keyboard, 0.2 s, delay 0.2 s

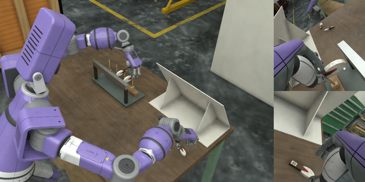R 243 1108 863, 1 100 1, 93 -2 37, 50, tips 15 14 124, 24 80 126, 7 79 125, -10 41 66. L -6 1026 1276, -1 100 -3, -66 1 75, 5, tips 15 -37 124, 25 -57 125, 6 -57 125, -10 -43 55. Base. Camera 1173, 1 67 75, 100 -2 0

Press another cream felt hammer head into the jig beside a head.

R> x8 thumb 0 -1 0 index 0 2 0 middle 0 3 0 L> thumb -2 17 5 index 2 -8 2 middle 1 -8 3
